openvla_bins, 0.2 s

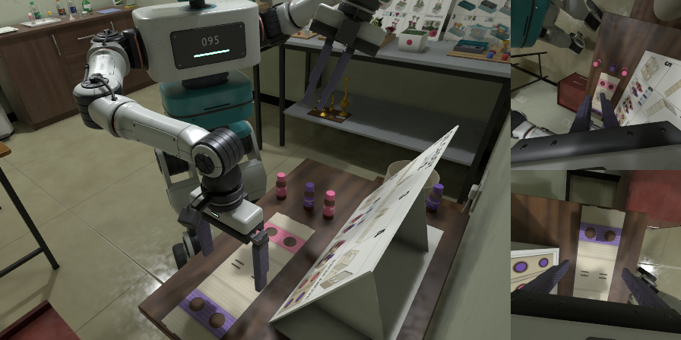R -44 186 651, 5 82 57, -78 -33 53, 128. L 119 -141 678, -34 82 46, 92 39 -1, 21. Camera 582, -5 -82 -58

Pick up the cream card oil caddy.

128 128 128 128 128 128 255 131 124 118 150 69 107 41
